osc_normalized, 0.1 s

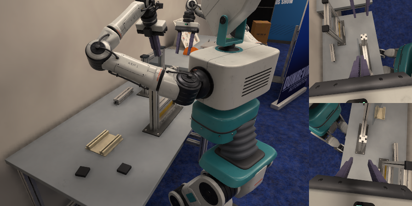R 480 -158 321, -15 32 -93, 90 43 0, 60. L 401 87 380, 17 -36 -92, -90 -43 0, 4. Base. Camera -417 710 682, 70 -52 -49, -60 -80 -1

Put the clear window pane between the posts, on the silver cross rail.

[0.000, 0.000, 0.000, 0.000, 0.000, 0.000, 0.06, -0.018, -0.106, 0.002, 0.000, 0.000, 0.000, 1.00, 0.000, 0.000, 0.000]
